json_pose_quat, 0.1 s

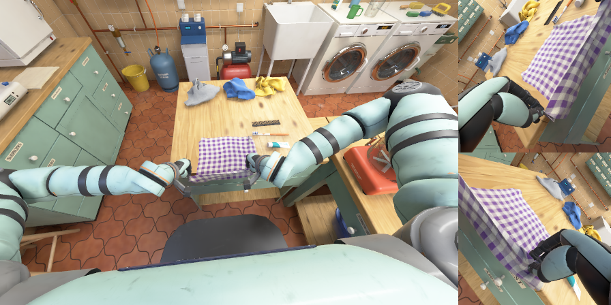R 337 -117 899, -3 0 -100, 98 18 -3, 0, tips 9 41 101, 18 45 104, 2 47 106. L 337 120 899, -4 1 -100, -95 30 4, 0, tips 15 -42 101, 16 -46 106, 4 -37 101. Base. Head -6 54. Camera 97 -7 1423, 53 -6 -85, -10 -100 1
{"right": {"position": [0.337, -0.117, 0.899], "rotation": [0.012, -0.641, -0.768, 0.012], "gripper": 0.000, "thumb": [0.009, 0.041, 0.101], "index": [0.018, 0.045, 0.104], "middle": [0.002, 0.047, 0.106]}, "left": {"position": [0.337, 0.120, 0.899], "rotation": [0.011, 0.592, -0.806, -0.015], "gripper": 0.000, "thumb": [0.015, -0.042, 0.101], "index": [0.016, -0.046, 0.106], "middle": [0.004, -0.037, 0.101]}, "base": [0.000, 0.000, 0.000], "head": [-0.100, 0.949]}

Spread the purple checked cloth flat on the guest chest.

{"right": {"position": [0.342, -0.116, 0.930], "rotation": [0.040, -0.653, -0.755, 0.041], "thumb": [0.015, 0.057, 0.093], "index": [0.016, 0.032, 0.098], "middle": [0.004, 0.038, 0.101]}, "left": {"position": [0.341, 0.121, 0.931], "rotation": [0.038, 0.605, -0.794, -0.044], "thumb": [0.016, -0.057, 0.094], "index": [0.017, -0.028, 0.097], "middle": [0.004, -0.036, 0.101]}}
